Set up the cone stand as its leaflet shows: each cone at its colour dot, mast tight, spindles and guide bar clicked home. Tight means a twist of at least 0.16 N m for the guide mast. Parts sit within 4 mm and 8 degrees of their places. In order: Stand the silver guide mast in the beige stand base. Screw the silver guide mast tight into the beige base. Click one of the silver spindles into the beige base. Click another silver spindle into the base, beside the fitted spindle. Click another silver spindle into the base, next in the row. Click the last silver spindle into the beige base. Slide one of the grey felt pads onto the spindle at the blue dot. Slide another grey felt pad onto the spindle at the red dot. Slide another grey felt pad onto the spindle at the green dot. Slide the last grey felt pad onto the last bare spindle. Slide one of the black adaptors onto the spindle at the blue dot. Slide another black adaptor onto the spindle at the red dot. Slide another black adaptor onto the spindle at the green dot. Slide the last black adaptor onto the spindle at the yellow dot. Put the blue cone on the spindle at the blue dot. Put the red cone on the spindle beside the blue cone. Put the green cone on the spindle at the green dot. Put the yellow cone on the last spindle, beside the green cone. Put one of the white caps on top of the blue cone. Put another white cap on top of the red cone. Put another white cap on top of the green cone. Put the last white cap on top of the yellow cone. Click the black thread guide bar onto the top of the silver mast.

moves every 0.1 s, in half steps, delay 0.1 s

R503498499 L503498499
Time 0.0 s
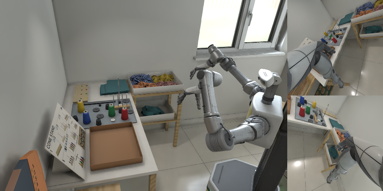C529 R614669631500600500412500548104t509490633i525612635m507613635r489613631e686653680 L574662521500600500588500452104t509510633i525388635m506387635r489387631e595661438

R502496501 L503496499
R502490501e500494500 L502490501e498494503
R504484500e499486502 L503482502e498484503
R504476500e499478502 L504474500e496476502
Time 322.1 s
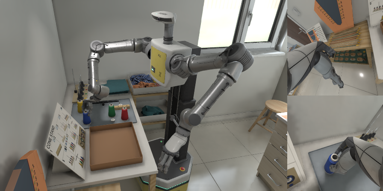C529 R397712563479594473421500561023t514523634i516577635m507547575r489543567e415608623 L535682425500600500566500575104t509510633i525388635m506387635r489387631e605568468

R501494503t501512498i502488497m500500497r500501497
R501474503t500511498i501489497m500500497r500501497
R501450506t500510498i501490498m500500497r500501497
R502428515t500510498i501491498m500500497
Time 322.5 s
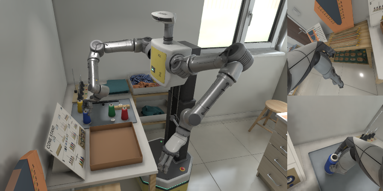C529 R397710564479594473421500561023t514523634i516576635m507548572r489544563e415607624 L535682425500600500566500575104t509510633i525388635m506387635r489387631e605568468

R502420532t500509498m500501497r500501498
R498440564t500509498i501491498
R498468593t500509499r500502499
R497480607t500509499i501492499e497466585
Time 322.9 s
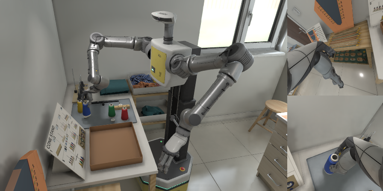C529 R397695571479594473421500561024t514523634i516576635m507548568r489545561e414595633 L535682425500600500566500575104t509510633i525388635m506387635r489387631e605568468

R498482609t500509499e502466584
R499482608t500509499
R500482606t500509498
R497482607t500509498
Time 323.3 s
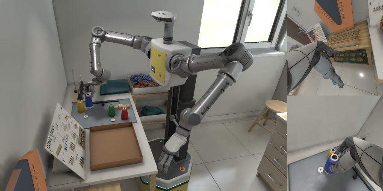C529 R397692594479594472421500561024t514523634i516577636m507549568r489547560e414587654 L535682425500600500566500575104t509510633i525388635m506387635r489387631e605568468

R497482607t500509498
R499482608t499508498e532472600
R499482608500500500500t499508499e540472598
R499482608t499508499
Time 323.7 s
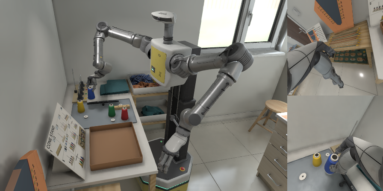C529 R396688618479594472421500561024t514523634i516577636m507549568r489547560e420582677 L535682425500600500566500575104t509510633i525388635m506387635r489387631e605568467

R499482608t499508499
R497482607t499509498
R497482607t499509498e581500609
R497482607t499509498
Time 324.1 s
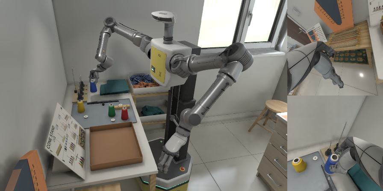C529 R396685638479594472420500560024t514523634i516576636m507549568r489547560e433578701 L535682425500600500566500575104t509510633i525388635m506387635r489387631e604568467

R493482606t499509498
R479480602t499508498
R465480598t499508499
R448480590t499508499
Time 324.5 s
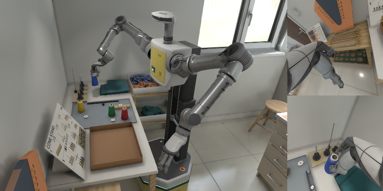C529 R394681661480594472420500561024t514523634i516577636m507549568r489547560e454579722 L535682425500600500566500575104t509510633i525388635m506387635r489387631e604568467

R437480583t499509499
R429480576t499509498
R424480573t499509498
R424480573t499509498
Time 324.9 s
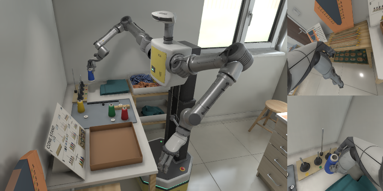C529 R379676682480594472420501560024t514523634i516576636m507549568r489547560e463580728 L535682425500600500566500575104t509510633i525388635m506387635r489387631e604568467

R425480571t499509499
R425482571t499509499
R426482569t499509499
R429482564t499509498
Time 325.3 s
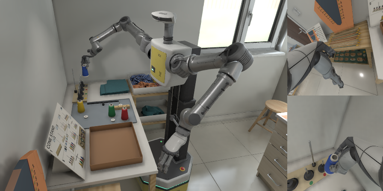C529 R362673698480594472420501560024t514523634i516576636m507549568r489547560e460580727 L534682425500600500566500575104t509510633i525388635m506387635r489387631e604568467

R438486558t499509498
R457500542t499509498
R476512523t499508498
R492512509t499508498
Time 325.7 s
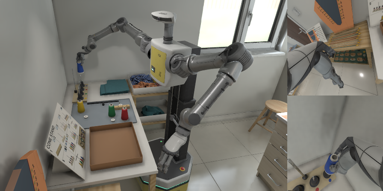C529 R348671711480594472420501560024t514523634i516576636m507549568r489547560e454582723 L534682425500600500566500575104t509510633i525388635m506387635r489387631e604568467

Rt499508499
R503498499t499509499
Rt499509499
Rt499509498
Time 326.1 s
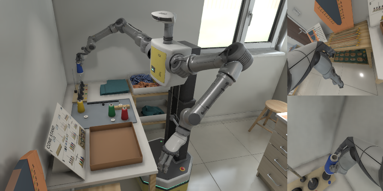C529 R346673712479594472420500561024t514523634i516576636m507549568r489547560e452583722 L534682425500600500566500575104t509510633i525388635m506387635r489387631e604568467

Rt499508498
Rt499508498
Rt499508499
Rt499509499
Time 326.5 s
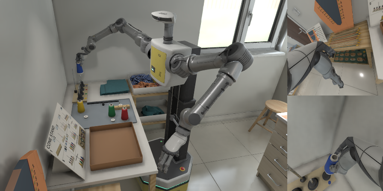C529 R346673712479594472421500561024t514523634i516576636m507549568r489547560e452583722 L534682425500600500566500575104t509510633i525388635m506387635r489387631e604568467

Rt499509499
R504496498t499509498
Rt498508498
Rt498508498
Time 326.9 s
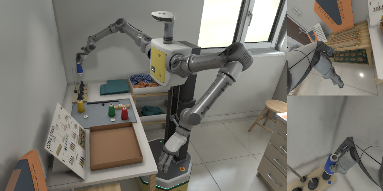C529 R347672712479594472420500561024t514523634i516576636m507549568r489547560e452583722 L534682425500600500566500575104t509510633i525388635m506387635r489387631e604568467

Rt498508499
Rt498509499
Rt498509499
R504506498t498509498
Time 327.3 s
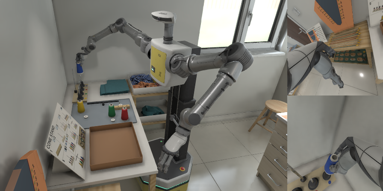C529 R347672712479594472420500561024t514523634i516576636m507549568r489547560e452583722 L534682425500600500566500575104t509510633i525388635m506387635r489387631e604568467

R503520495t498509498
R502536497t498509498
R501550498t498508498
R503562499t498508498
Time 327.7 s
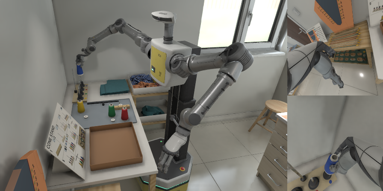C529 R347677711479594472420500561024t514523634i516576636m507549568r489547560e450584721 L535682425500600500566500575104t509510633i525388635m506387635r489387631e604568467

R502574501t498508498
R503580502t498509499e467544482
R503580502t498509499e468546480
R503570502t498509499e471542479
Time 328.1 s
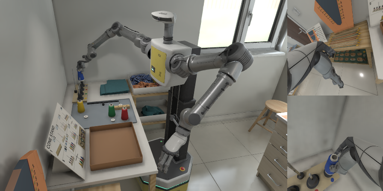C529 R347693711479594472420500561024t514523634i516576636m507549568r489547560e444592717 L534682425500600500566500575104t509510633i525388635m506387635r489387631e604568467

R502552501t498508498e477536483
R502532501t498508498e487524490
Rt498508498e492514495
Rt498509499
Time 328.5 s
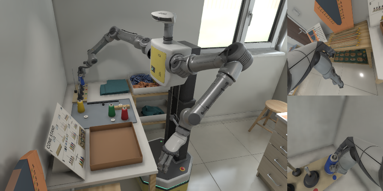C529 R347706711479594472420500561024t514523634i516576636m507549568r489547560e439599714 L534682425500600500566500575104t509510633i525388635m506387635r489387631e604568467

R502498501501500498500t498509499
Rt498509498
Rt498509498
Rt498509498
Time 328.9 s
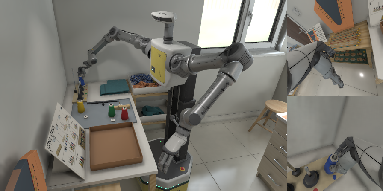C529 R347706711480594473420501561024t514522634i516576635m507549568r489547560e439600714 L535682425500600500566500575104t509510633i525388635m506387635r489387631e604568467

Rt499504499i501496499
Rt500500501i500499500
R503496499t500499500i500501500
hold
R503480499t500499500i500501500
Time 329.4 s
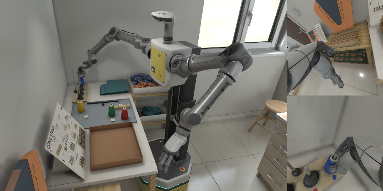C529 R347706711480594473420501561026t514521634i516577636m507549568r489547560e439599715 L534682425500600500566500575104t509510633i525388635m506387635r489387631e604568467

R502452501t500499500i500501500
R505428492t499496500i500505500m500500501
R515416476t499493500i500509500m500499506r500498505
R526432450i500509500m500498508r500497507
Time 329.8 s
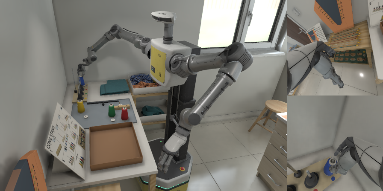C529 R347697711480594473421500561028t513519634i516579636m507549568r489547560e443594717 L534682425500600500566500575104t509510633i525388635m506387635r489387631e604568467

R539468423t500497500m500498508r500498508
R547494406m500500506r500499506
R548500400m499501504
R548502400r500500502
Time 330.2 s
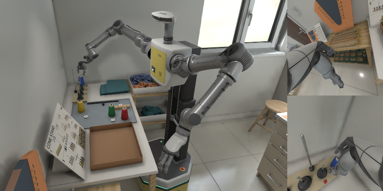C529 R354688696479594473421500561037t513514634i516588636m507546577r489544569e447587719 L535682425500600500566500575104t509510633i525388635m506387635r489387631e605568467

R550504401r500500501e482498484
R553504403500500500500m500500501e476498478
R555504405e474500477
R561504410e476502478
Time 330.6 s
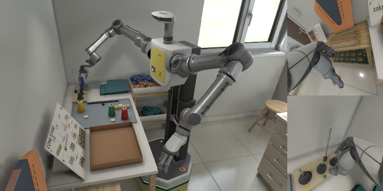C529 R365689674479594473421500561037t513514634i516588636m506547580r489544571e445586717 L535682425500600500566500575104t509510633i525388635m506387635r489387631e604568467

R567504415
R575504422
R580504428
R584504432
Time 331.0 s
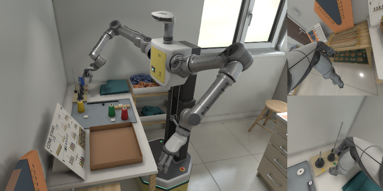C529 R379690655479594473421500561037t513514634i516588636m506547580r489544571e440587712 L534682425500600500566500575104t509510633i525388635m506387635r489387631e604568467

R586504434e465512462
R587506436e459514453
R585506435e454518445
R585506435
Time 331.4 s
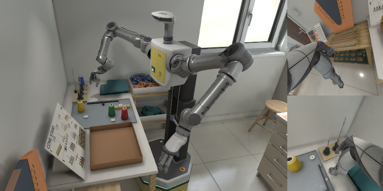C529 R398691641479594473421500561037t513514634i516588636m506547580r489544571e433590705 L535682425500600500566500575104t509510633i525388635m506387635r489387631e604568467

R588506435
R588506435
R588506435
R585506435e453552386
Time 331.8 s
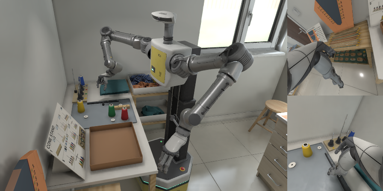C529 R417691626479594473421500561037t513514634i516588636m506547580r489544571e422597689 L535682425500600500566500575104t509510633i525388635m506387635r489387631e604568467

R586506434e457550365
R588506435e465534337
R588504435e480518316
R586504434e502512308
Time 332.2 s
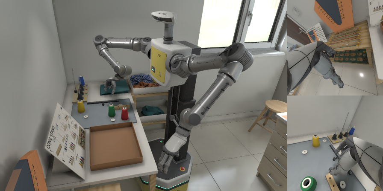C529 R435692611479594473421500561037t513514634i516588636m506547580r489544571e413607659 L535682425500600500566500575104t509510633i525388635m506387635r489387631e605568467

R587506436e521508311
R587506436e540502318
R587504436e557494328
R583504439e573480341
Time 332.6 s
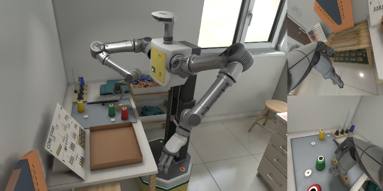C529 R454693597478594473421499561037t513514634i516588636m506547580r489544571e417610618 L535682425500600500566500575104t509510633i525388635m506387635r489387631e605568467

R578506443e583468356
R559512454e571474398
R533522469
R512522484
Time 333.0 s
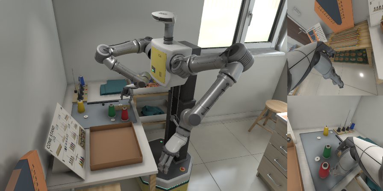C529 R470695584478594473421499561037t513514634i516588636m506547580r489544571e434606587 L535682424500600500566500575104t509510633i525388635m506387635r489387631e605568468

R502512497
hold
hold
hold
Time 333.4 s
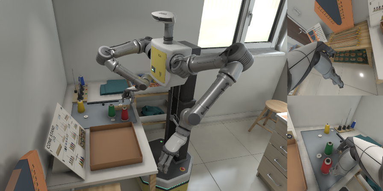C529 R471698582479594473421500561037t513514634i516588636m506547580r489544571e436608585 L534682425500600500566500575104t509510633i525388635m506387635r489387631e605568468

hold
hold
hold
hold
R501500503
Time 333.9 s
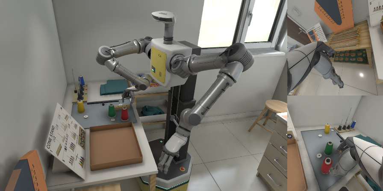C529 R472698582479594473421500561037t513514634i516588636m506547580r489544571e435608585 L535682425500600500566500575104t509510633i525388635m506387635r489387631e605568468

R500500504
hold
R500500504
hold
hold
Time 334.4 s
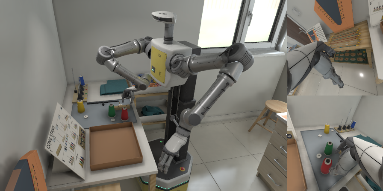C529 R471698582479594473421500561037t513514634i516588636m506547580r489544571e435608585 L535682425500600500566500575104t509510633i525388635m506387635r489387631e605568468

R494518499
R487538494
R485546493
R486546492
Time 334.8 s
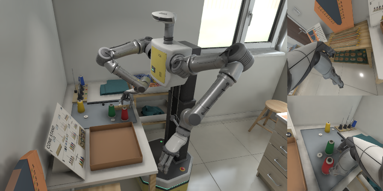C529 R469704581479594473421500561037t513514634i516588636m506547580r489544571e435610586 L535682425500600500566500575104t509510633i525388635m506387635r489387631e605568468

R491538492
R494528494
R499516497
hold
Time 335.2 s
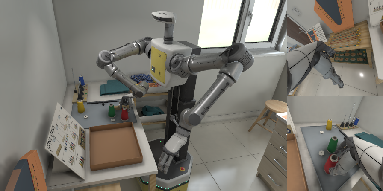C529 R467712579479594473421500561037t513514634i516588636m506547580r489544571e435615586 L535682425500600500566500575104t509510633i525388635m506387635r489387631e605568468

R501498503
hold
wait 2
Rt500501500i500497500
Rt501505500i500493500
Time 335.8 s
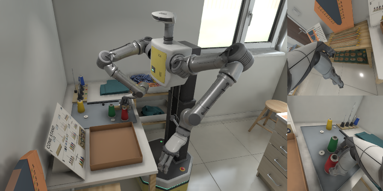C529 R467712579479594473421500561037t513514634i516588636m506547580r489544571e435616586 L535682425500600500566500575104t509510633i525388635m506387635r489387631e605568468

Rt501508500i500490500
Rt502509500i500495500
Rt501507500i500495500
Rt500499499i500496499
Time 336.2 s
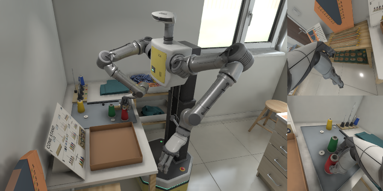C529 R467712579479594473421500561025t514522634i516580636m506547580r489544571e435616586 L535682425500600500566500575104t509510633i525388635m506387635r489387631e605568468

Rt500503499i501491498m500500498r500500499
R501500503t500508498i501488497m500500496r500500497
Rt501512498i501489498
Rt501513498i501489498m500500497r500500497
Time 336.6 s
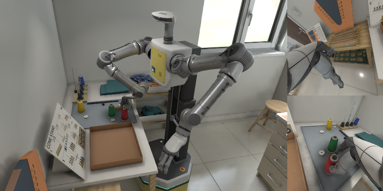C529 R467712579479594473421500561024t514521634i517576635m507547577r489544569e435616586 L535682425500600500566500575104t509510633i525388635m506387635r489387631e605568468

Rt501513498m500500497r500500497
Rt501512498m500500497r500500497
Rt501512498i501488498m500500497r500500497
R501486503t501509498i501489498m500500497r500501497
R501464503t501508499i501490499m500500497r500501497
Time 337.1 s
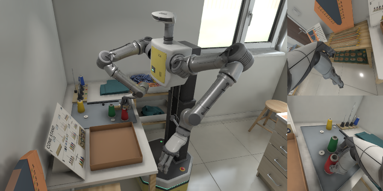C529 R467712579479594473421500561023t514523634i517576635m507547573r489544565e435616586 L535682425500600500566500575104t509510633i525388635m506387635r489387631e605568468

R501438503t500508499i501491498m500500497r500501497
R501414503t501508499i501492498m500500497r500501498
R500402504t501509498m500501498
R493398507t501509499i501493499m500501498r500502499e490402520
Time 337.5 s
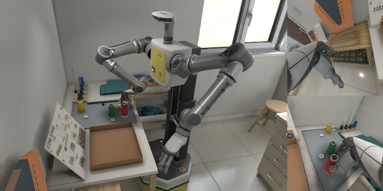C529 R467699579479594473421500561024t514521634i517575635m507547569r489545561e434606587 L535682425500600500566500575104t509510633i525388635m506387635r489387631e605568468

R477408521t501509499e495384527
R457426539t501509499e487390551
R439450556t501508499e467418583
R427474568500500500500t500508499e457446603
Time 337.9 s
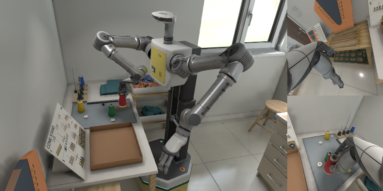C529 R462680583479594473420500561024t514522634i517576636m507548567r489547560e431583595 L535682425500600500566500575104t509510633i525388635m506387635r489387631e605568468

R421488571t500508499e460458609
R421492571e469460615
R423492570e471470630
R423492570e479474640
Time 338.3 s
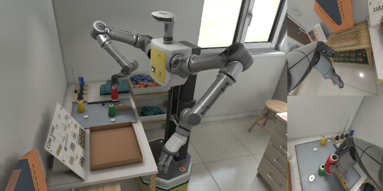C529 R445676598480594472420501560024t514522634i517576636m507548567r489547560e422572620 L534682425500600500566500575104t509510633i525388635m506387635r489387631e605568468

R422492572e494470638
R422492572e509466633
R421492571e520468630
R422492569e527484635
